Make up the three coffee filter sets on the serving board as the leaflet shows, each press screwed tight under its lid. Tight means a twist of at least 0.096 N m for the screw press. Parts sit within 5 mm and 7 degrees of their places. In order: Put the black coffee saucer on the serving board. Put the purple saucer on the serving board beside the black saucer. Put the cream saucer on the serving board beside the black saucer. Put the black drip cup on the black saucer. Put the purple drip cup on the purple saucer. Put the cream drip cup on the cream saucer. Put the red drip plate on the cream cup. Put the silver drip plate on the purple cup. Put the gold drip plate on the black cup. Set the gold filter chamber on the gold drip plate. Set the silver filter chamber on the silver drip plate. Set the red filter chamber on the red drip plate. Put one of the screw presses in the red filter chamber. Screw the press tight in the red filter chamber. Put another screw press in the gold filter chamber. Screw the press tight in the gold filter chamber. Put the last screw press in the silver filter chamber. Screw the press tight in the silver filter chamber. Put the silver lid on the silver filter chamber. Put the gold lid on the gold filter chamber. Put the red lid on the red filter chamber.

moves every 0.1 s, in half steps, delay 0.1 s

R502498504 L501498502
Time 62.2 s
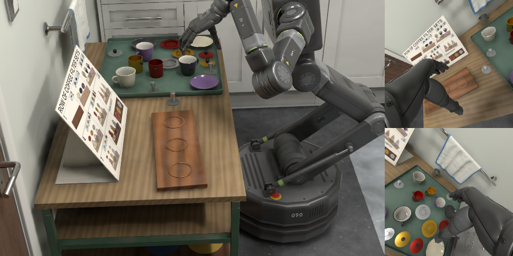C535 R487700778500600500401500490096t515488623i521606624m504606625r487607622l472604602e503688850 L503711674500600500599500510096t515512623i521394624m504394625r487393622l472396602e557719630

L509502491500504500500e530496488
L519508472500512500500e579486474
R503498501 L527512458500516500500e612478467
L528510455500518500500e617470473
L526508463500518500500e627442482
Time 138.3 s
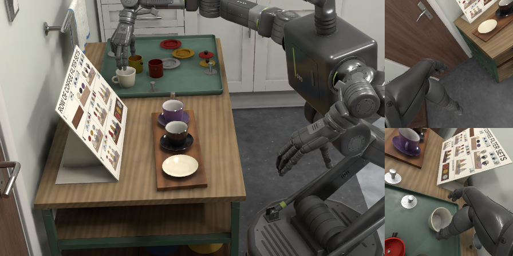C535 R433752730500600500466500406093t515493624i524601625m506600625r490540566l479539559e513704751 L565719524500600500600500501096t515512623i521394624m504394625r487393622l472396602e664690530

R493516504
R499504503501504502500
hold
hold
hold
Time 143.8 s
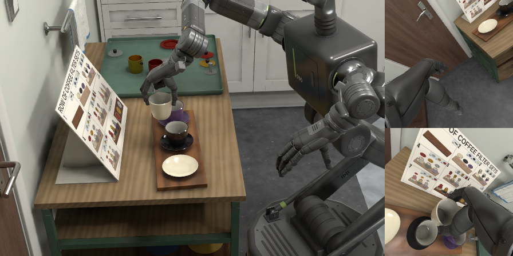C535 R474734622500600500403500524064t515508624i524587626m506587625r490542557l478541551e503674691 L565719523500600500600500502096t515512623i521394624m504394625r487393622l472396602e664690530

R542524396500538500500
R543536398500538500500
R538548409498536501500e526564375
R530558425498534501500e521586396
R520562448498528501500e514592424
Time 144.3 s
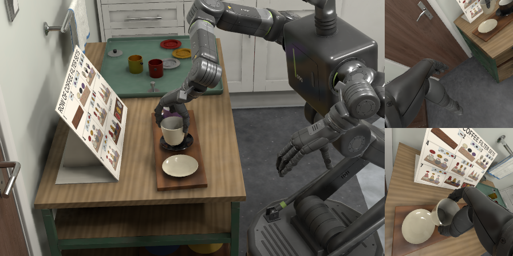C535 R483743598500600500415500553064t515508624i524587626m506587625r490542557l478541551e509685660 L565719523500600500600500502096t515512623i521394624m504394625r487393622l472396602e664690530

R513558473500522500500e510580451
R506542490498516501500e505556472
hold
hold
hold
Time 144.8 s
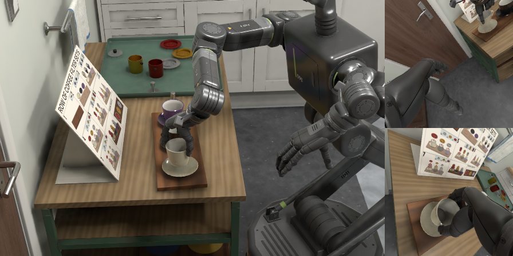C535 R485754592500600500424500565064t515508624i524587626m506587625r490542557l478541551e510696654 L565719523500600500600500501096t515512623i521394624m504394625r487393622l472396602e664690530

hold
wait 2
R500498504
hold
hold
R502496504
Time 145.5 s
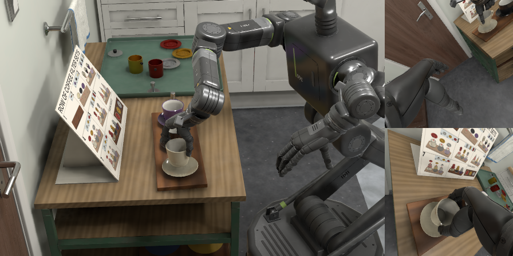C535 R485753592500600499424501565064t515508624i524587626m506587625r490542557l478541551e509696654 L565719523500600500600500501096t515512623i521394624m504394625r487393622l472396602e664690530

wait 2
R504510503503500501500
R505524504e501522493
R505530502503500501500e501534493
R501524502e498532496
R501516502
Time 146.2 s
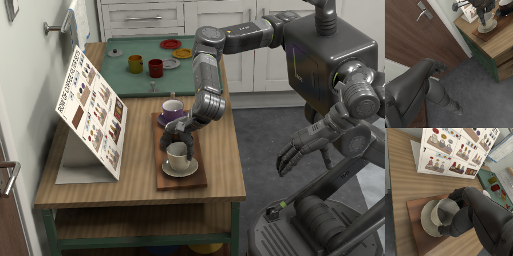C535 R486758592500600501424499565064t515508624i524587626m506587625r490542557l478541551e509701654 L565719523500600500600500501096t515512623i521394624m504394625r487393622l472396602e664690530

R502510504
hold
R501502502
hold
hold
R501498502
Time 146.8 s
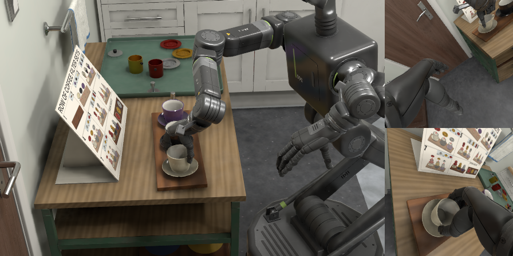C535 R486760592500600501424499565064t515508624i524587626m506587625r490542557l478541551e509702654 L565719523500600500600500501096t515512623i521394624m504394625r487393622l472396602e664690530

hold
hold
hold
R501496502
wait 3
R502498504t500516499i499492500m500491498r500501499l500501500
R502500504t500507500i500496500m500495499
R504502503t500499500i500501500m500500501r500499500l500499500
Rm500501500r500499500l500499500
Rt500499500i500502500m500502500
Rt500498500i500502500m500502500
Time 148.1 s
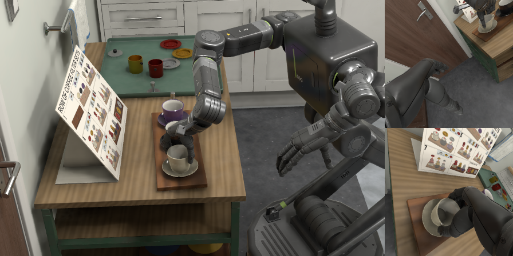C535 R486760592500600501424499565068t515506624i524588625m506589625r490541556l478541551e509703654 L565719523500600500600500502096t515512623i521394624m504394625r487393622l472396602e664690530

R499494503t500497500i500503500m500503500
R500472504t500491500i500509500m500508500r500499504l501499502
R497448506500502500500i500507500r500499503l501499505
R483428523498510501500r500499507
R464424542497518499500i499501500
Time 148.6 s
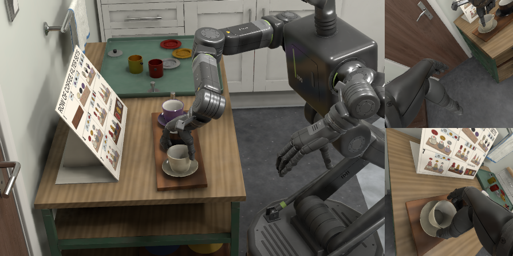C535 R485753593500600501425499566085t515497624i524596626m506597625r490540560l478539555e509699655 L565719523500600500600500501096t515512623i521394624m504394625r487393622l472396602e664690530

R446436572497526499500r500500504l500500502
R436452591495528498500r500500502l500500502e471460564
R429466604496530500500r500500502e474450578
R429472609496530500500r500500502l501500502e482440576
R435480612496530500500e488440575
